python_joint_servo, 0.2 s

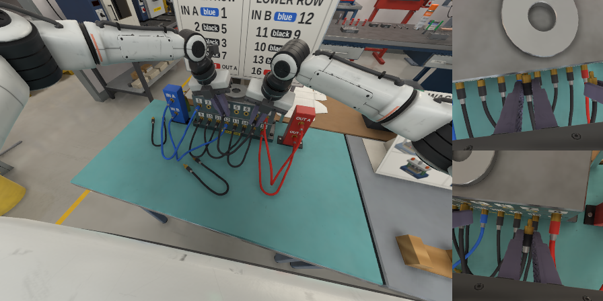R joints 83 17 -80 80 71 -80 71, 585 -16 994, 31 16 -94, -11 -97 -20, 15. L joints 103 26 -111 73 108 -58 38, 620 104 993, 24 -27 -93, -11 -96 25, 15. Torso joints 405. Base. Head 10 52. Camera 142 13 1367, 61 11 -79, 17 -98 0
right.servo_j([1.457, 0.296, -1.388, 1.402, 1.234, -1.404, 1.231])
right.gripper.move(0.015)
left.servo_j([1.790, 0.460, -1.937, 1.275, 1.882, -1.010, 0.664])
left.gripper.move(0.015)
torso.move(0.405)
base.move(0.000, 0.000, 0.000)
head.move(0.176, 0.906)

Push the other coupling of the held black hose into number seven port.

right.servo_j([1.456, 0.294, -1.388, 1.394, 1.235, -1.402, 1.225])
right.gripper.move(0.000)
left.servo_j([1.780, 0.449, -1.934, 1.246, 1.876, -0.997, 0.653])
left.gripper.move(0.000)
head.move(0.175, 0.905)
